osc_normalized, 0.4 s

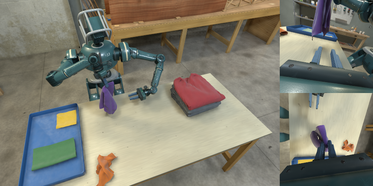R 411 -2 1148, 24 22 -95, 86 40 31, 12. L 357 179 920, 5 -100 -7, -100 -5 0, 30. Base. Camera 1326 -28 1938, -68 20 -70, 29 96 0

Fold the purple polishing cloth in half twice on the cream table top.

[0.008, -0.037, 0.056, -0.088, -0.134, 0.414, 0.87, 0.000, 0.000, 0.000, 0.000, 0.000, 0.000, 0.46, 0.000, 0.000, 0.000]
